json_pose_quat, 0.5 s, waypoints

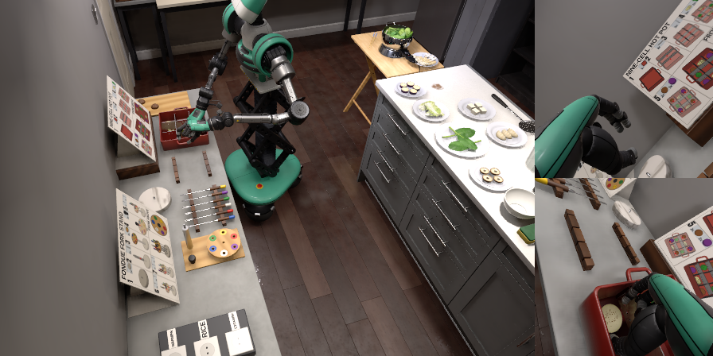R 424 127 47, 4 2 -100, 85 52 5, 34, tips 15 11 124, 16 77 126, 6 44 65, -10 42 57, -22 41 52. L 541 348 233, 67 0 -74, -70 34 -63, 31, tips 15 -24 124, 23 -70 125, 6 -70 125, -10 -40 66, -22 -38 59. Base. Camera 768 1719 1435, -29 -61 -74, -90 43 0
{"right": {"position": [0.424, 0.127, 0.047], "rotation": [0.011, 0.490, 0.871, 0.021], "gripper": 0.034, "thumb": [0.015, 0.011, 0.124], "index": [0.016, 0.077, 0.126], "middle": [0.006, 0.044, 0.065], "ring": [-0.010, 0.042, 0.057], "little": [-0.022, 0.041, 0.052]}, "left": {"position": [0.541, 0.348, 0.233], "rotation": [0.295, -0.536, 0.764, -0.204], "gripper": 0.031, "thumb": [0.015, -0.024, 0.124], "index": [0.023, -0.070, 0.125], "middle": [0.006, -0.070, 0.125], "ring": [-0.010, -0.040, 0.066], "little": [-0.022, -0.038, 0.059]}, "base": [0.000, 0.000, 0.000]}

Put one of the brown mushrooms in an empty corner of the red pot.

{"right": {"position": [0.436, 0.101, 0.125], "rotation": [0.010, 0.488, 0.873, 0.020], "gripper": 0.032, "thumb": [0.015, 0.014, 0.125], "index": [0.015, 0.078, 0.126], "middle": [0.006, 0.044, 0.072], "ring": [-0.010, 0.041, 0.061], "little": [-0.022, 0.040, 0.055]}, "left": {"position": [0.541, 0.348, 0.234], "middle": [0.006, -0.069, 0.125], "little": [-0.021, -0.038, 0.059]}}
